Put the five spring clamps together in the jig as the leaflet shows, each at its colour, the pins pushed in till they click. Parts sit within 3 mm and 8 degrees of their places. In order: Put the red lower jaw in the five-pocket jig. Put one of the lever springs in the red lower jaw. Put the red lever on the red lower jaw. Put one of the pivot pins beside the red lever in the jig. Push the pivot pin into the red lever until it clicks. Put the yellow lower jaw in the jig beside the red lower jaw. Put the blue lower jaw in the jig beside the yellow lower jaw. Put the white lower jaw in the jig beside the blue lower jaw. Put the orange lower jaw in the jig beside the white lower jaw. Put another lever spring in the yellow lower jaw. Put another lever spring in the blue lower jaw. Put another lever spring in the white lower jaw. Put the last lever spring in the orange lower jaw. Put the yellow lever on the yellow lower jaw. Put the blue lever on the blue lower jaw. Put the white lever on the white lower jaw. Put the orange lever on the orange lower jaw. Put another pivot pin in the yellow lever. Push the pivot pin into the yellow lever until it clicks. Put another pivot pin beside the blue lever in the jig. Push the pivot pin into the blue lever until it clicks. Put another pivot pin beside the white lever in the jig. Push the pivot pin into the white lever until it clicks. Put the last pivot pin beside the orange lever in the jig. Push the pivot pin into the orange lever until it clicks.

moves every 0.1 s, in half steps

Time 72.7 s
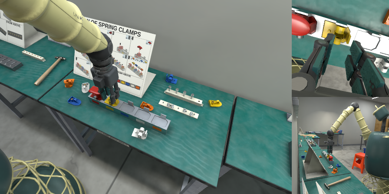C551 R464629357501600499589499454032e438487276

R501392480e475474417
R506388475e475476413
R510388473498504502500e472480423
R519388481493520505500e469484451
R532394489489538506500e470488485
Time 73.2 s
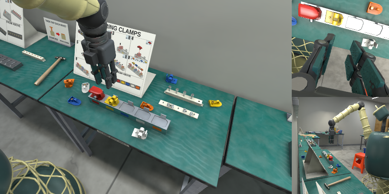C551 R467599351499600498586499448032e430481255

R546418505486554512500
R552444518483566516500
R558470533485570518500
R560488544487570518500
R565506553491570519500
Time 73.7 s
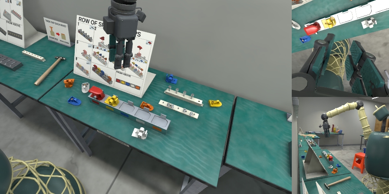C551 R481584356481598491542500409032e430482269

R571522564493568519500
R574536570497564520500e569552576
R575550577499560518500e574558568
R573558576502552514500e571562566
R569562578502542510500e565566563
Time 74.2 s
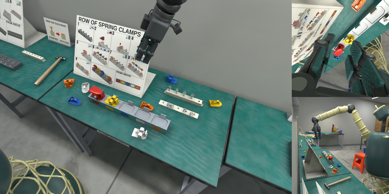C551 R501594375462593505485499401032e447497290

R563568579503530507500
R561572576503522505500
R557578574504514503500
R554584571
R550592567
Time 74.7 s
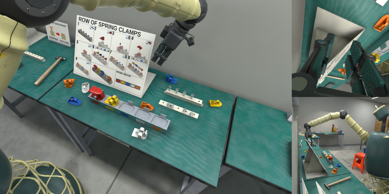C551 R518613396459590513468499405032e463518308

R545596562
R538598553
R530596541
R518576529
R509554518
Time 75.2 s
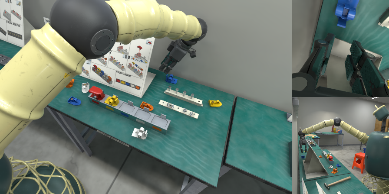C551 R527637408459590513468499405032e472541321

R503532507
R500518502
hold
hold
hold
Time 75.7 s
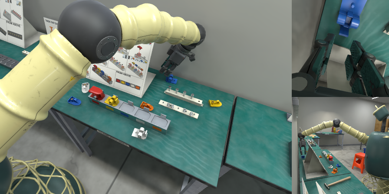C551 R528642409460591513468500405032e473543322

R498512502
R498522502
R498526502
R500524500
R500518500
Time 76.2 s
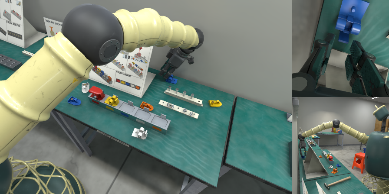C551 R527647410460591513468500405032e474546323

R500510502
R500504502
R500502500
R500502500500500500477
hold
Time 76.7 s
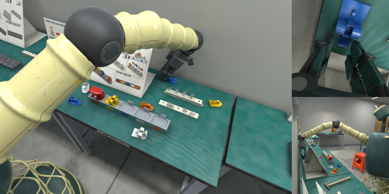C551 R528649410460591513468500405030e474547324

hold
R498498500
hold
hold
hold
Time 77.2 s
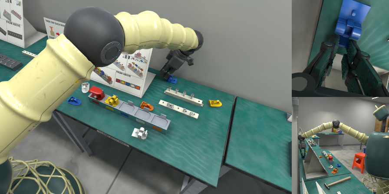C551 R527649410460591514468500405017e474547323

R500484502
R500464502
R495442495500498500500
R490424488500492500500
R488402476500482500500
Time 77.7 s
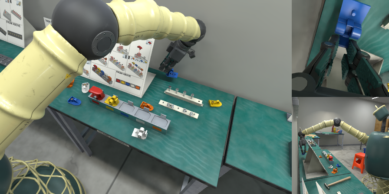C551 R526635408459591512472500404017e472541321

R483386465498472500500
R477386454498462500500
R470392447498454502500
R467400442498444502500
R465406438498436502500
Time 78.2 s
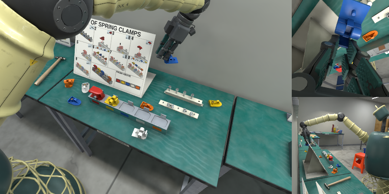C551 R519605394459591494515501401017e465524312

R460416433498430502500
R456426430498426502500
R458438433498424500500
R459450437498422500500
R461462441498422502500e471452455
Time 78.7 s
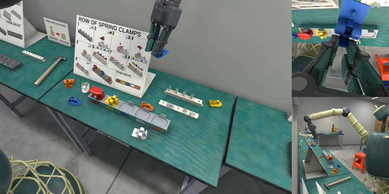C551 R508588376472591469575500434017e456508301

R460472443498424502500e474454449
R462484445498424500500e474456445
R464494448498424500500e477460442
R467508452498424500500e481466438
R471520455500424500500e488472435
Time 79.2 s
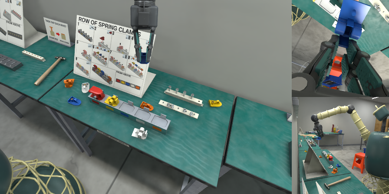C551 R498587362501590457600500501017e449496285

R470532457500424500500e494478434
R470544459500424500500e502484434
R471564463500426500500e512494437
R475580466500426502500e523504445
R482600473500430502500e532514461
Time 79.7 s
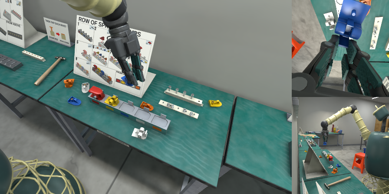C551 R491604351529590468574500567017e451493268

R487614480500438500500e540522480
R490618486502452500500e538528500
R491612493502466502500e534528517
R495586495502480502500e527524524
R496556497502492500500e517516521
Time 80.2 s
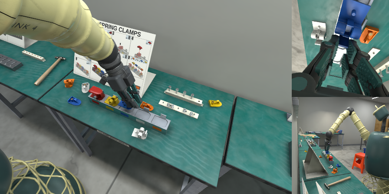C551 R489633348537591480546501589017e460500270

R496532497e510510514
R498516500500500500500e505506509
R500506500e501504504
Re502502500
hold
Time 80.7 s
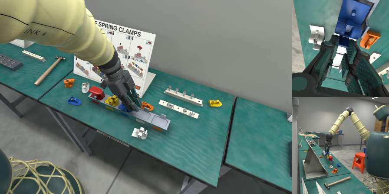C551 R489636348538591480546500589017e462501272

hold
R501506504502498502500
R503510509503498507500
R505512507503500509500
R506510503503500507500
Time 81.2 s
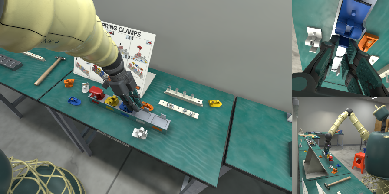C551 R490638349534592482545501589017e464504271

R502508500
R500504500502500500500
R500502502500500498500
R500498500497500495500
R498498502495500491500
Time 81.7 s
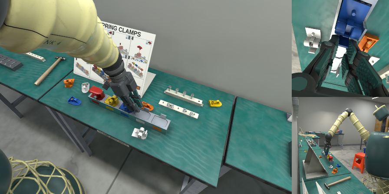C551 R490639349535592482545501589017e465504272

R498500502496500489500
R498500502497500491500
hold
hold
R500500500500500500515
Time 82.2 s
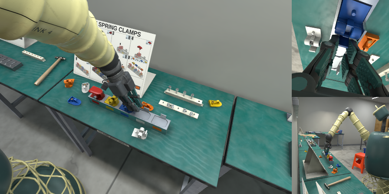C551 R489639349539590480545500589017e461502276

R500500500498500500510
hold
hold
hold
hold
R500490500
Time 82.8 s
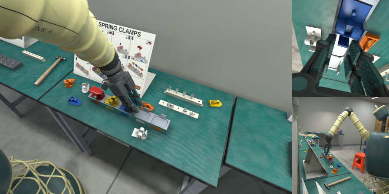C551 R489639349539590479545501589027e461502276

R500480500
R500474500
R500472498502500500504e500494476
R506470487503498505500e510498449
R515470472506496511500e518502426
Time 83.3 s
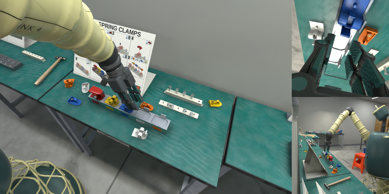C551 R490632348538591481544500590031e461500269

R527478454509494520500e526508401
R536488441512492526500
R541504434513490530500
R543520430513488532500
R540532435511490530500e562586376
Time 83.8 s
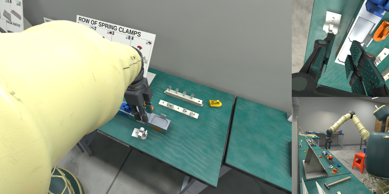C551 R500631332515599494536500593031e474511234

R533548444508492526500e553584405
R525554457505494519500e542568440
R514546478502496510500
R505530497502498502500
R500514502
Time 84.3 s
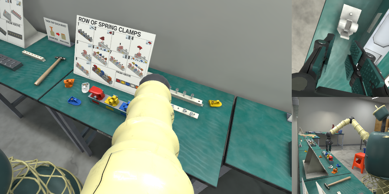C551 R506643323500600500532500595031e484527220

R500506502
hold
hold
hold
hold
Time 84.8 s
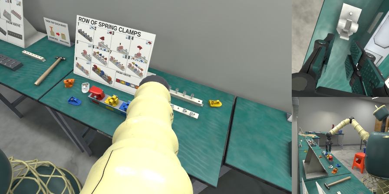C551 R506644323500600500532500595031e484527221

hold
R500510502
R499520504
R499524504
R498522500
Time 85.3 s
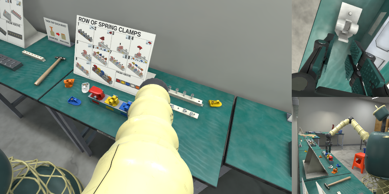C551 R506648324500600500532500595031e485527223

R498518500
R500512500
R500506500
hold
hold
R500498502500500500478
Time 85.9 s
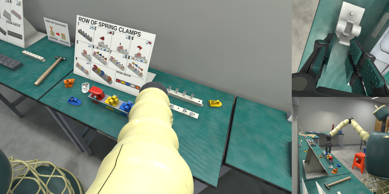C551 R506651323500600500532500595031e486528224

hold
R500500500
hold
hold
hold
hold
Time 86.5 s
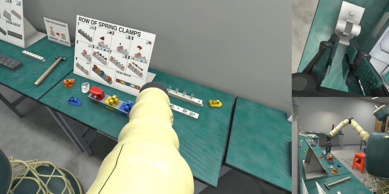C551 R506651323500600500532500595017e486528224

hold
hold
hold
R498482502
R498464502e492496485
R499448506500502500500
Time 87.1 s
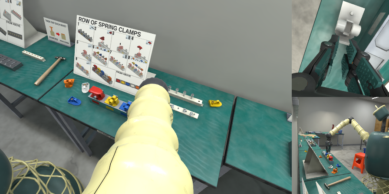C551 R506646324501600500532500595017e485527222

R502440514500504502500
R504432537500510500500
R506434554500516500500
R505466557500516500500
R504504549500514500500e508496554
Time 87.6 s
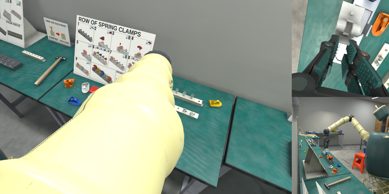C551 R507632335500600500543500591017e481520229

R506528529500510500500
R502532512
R499522504
R500510502
hold
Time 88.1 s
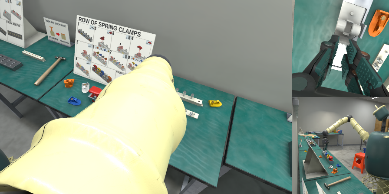C551 R508638338500600500545500589017e484522236

R498500500
hold
hold
R501504504501500504500
R505510509503500509500
R505514507505500509500
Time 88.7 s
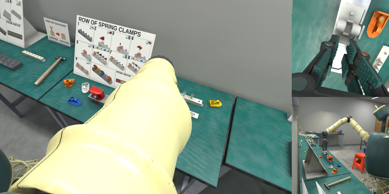C551 R509640339496600501545501589017e485524236

R503512505503500507500
R500506502
R500508502
R502506500500500498500
R502502500499500496500
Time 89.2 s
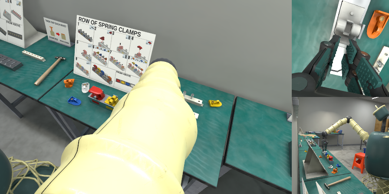C551 R509641339495600502545500589017e487526235

R500500502495500491500
R497500504494500489500
R497500504
hold
hold
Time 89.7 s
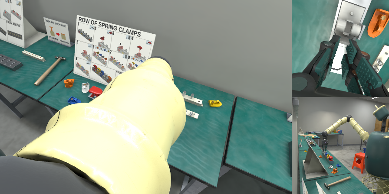C551 R509641340500600499545500589017e484522239

R500500500
hold
hold
hold
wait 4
R500500500500500500514
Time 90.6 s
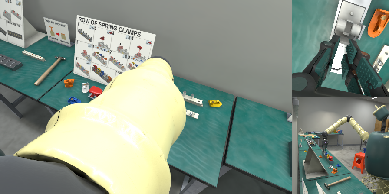C551 R509641340500600499545501589017e484522239

R500500500500500500509
hold
hold
hold
hold
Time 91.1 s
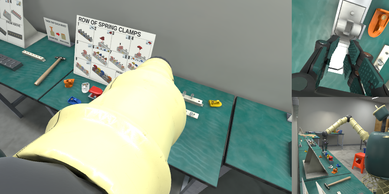C551 R509641339500600499546501589025e484522239

R498492502
R498482502
R498474502
R496472501500500498505
R482470509500506498500
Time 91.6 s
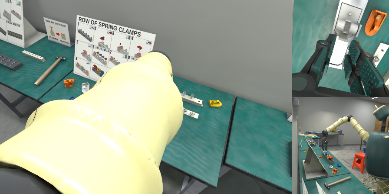C551 R508635340501600500546500589030e483520238

R460468520500512500500
R430466534498518500500e471464530
R406470544498524500500
R397476549500528500500
R397482549502530502500
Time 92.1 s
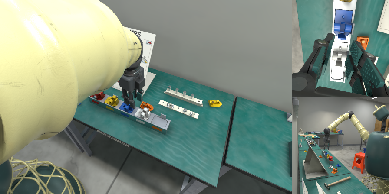C551 R486627350501600499564500577032e473509247

R397488549502530502500
R397492551500530502500e451460567
R393496550500530502500e449464569
R393498548502528500500e443464568
R394502546502528500500
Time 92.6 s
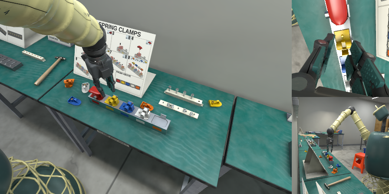C551 R457626364501600499583500556032e457497266

R394506546502530502500
R395512548502530502500
R397514549502530502500
R399520549502530502500
R401526549500528502500
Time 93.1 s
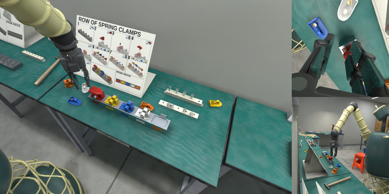C551 R429630377500600499595500530032e437490288

R401532549500528500500
R401536549502528500500e427504580
R404538546502526502500
R417538538502524502500
R443534528502518500500
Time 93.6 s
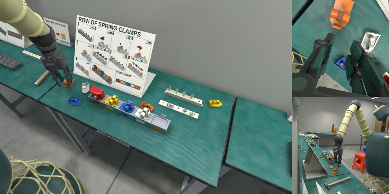C551 R405640388501600499600499506032e416491309

R463526516502510500500
R483516507502504502500
R495510505
hold
hold
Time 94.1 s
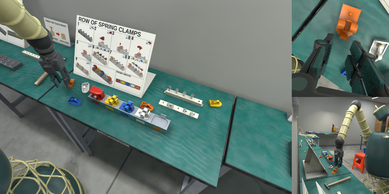C551 R401644390500600500600500503032e412493315

hold
hold
R500510500
R500522500
R500526500
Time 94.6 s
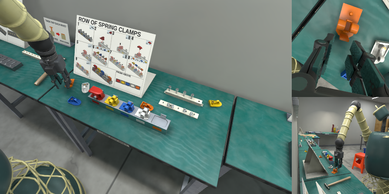C551 R401647390500600500600500504032e412494316

R500524500
R500518500
R500514502
hold
R500502500
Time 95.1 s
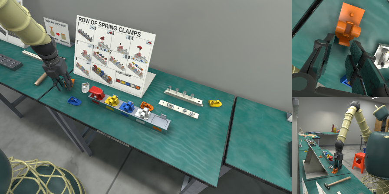C551 R401651391500600500600500503032e412496320

R500500500500502500477
hold
hold
hold
hold
hold
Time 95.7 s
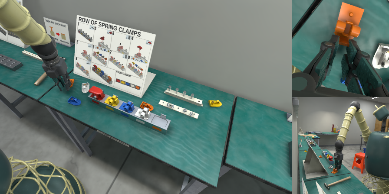C551 R401651391500600500600500503017e411496320

R500484500
R500466498
R507448495500498500500
R520434489500494500500
R548422479500488500500
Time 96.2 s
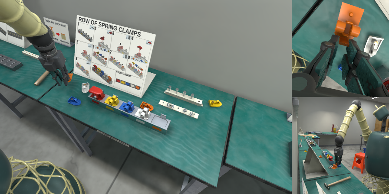C551 R405638389500600500600500506017e413491311

R572416467500484500500
R583422458500480500500
R590434455498478500500
R594444454498476500500e577500409
R600452453498474500500e577508407
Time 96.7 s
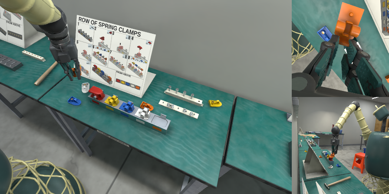C551 R429619377499600500596501527017e433487284

R605460450498474498500e572514412
R605466450498474498500e570518414
R605474448500474498500e566522417
R608482444500474500500
R608488444498474500500
